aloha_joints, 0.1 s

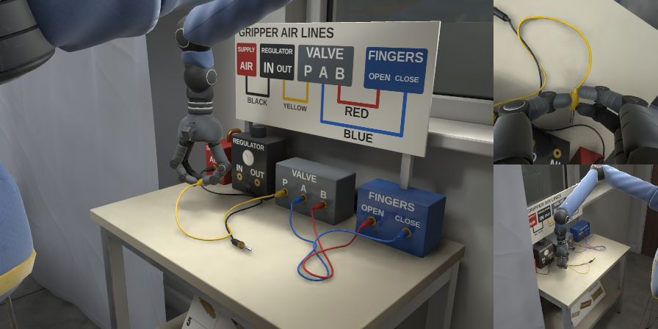R joints 106 25 -117 105 -67 11 76, 721 -80 73, -5 1 -100, -4 100 1, 7, tips 0 -17 158, 15 12 160, -15 13 160. Torso joints 606. Camera -191 -627 447, 87 40 -29, 42 -91 -1
[1.843, 0.444, -2.048, 1.841, -1.169, 0.190, 1.325, 0.05, 0.000, -0.017, 0.158, 0.015, 0.012, 0.160, -0.015, 0.013, 0.160, 0.606]

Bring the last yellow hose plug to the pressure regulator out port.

[1.810, 0.493, -2.046, 1.795, -1.174, 0.181, 1.523, 0.00, 0.000, -0.008, 0.153, 0.015, 0.004, 0.156, -0.015, 0.005, 0.156, 0.605]
